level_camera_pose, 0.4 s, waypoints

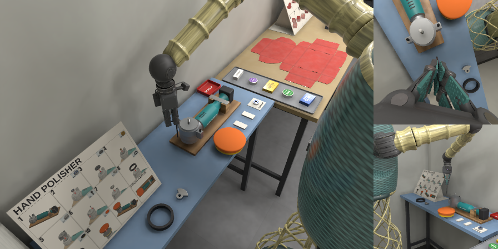R -85 714 741, 4 100 1, 24 0 -97, 4. Base. Camera 929, -3 71 71, 100 4 0
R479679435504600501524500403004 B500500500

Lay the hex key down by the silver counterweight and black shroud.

R479688396510599504537500407000
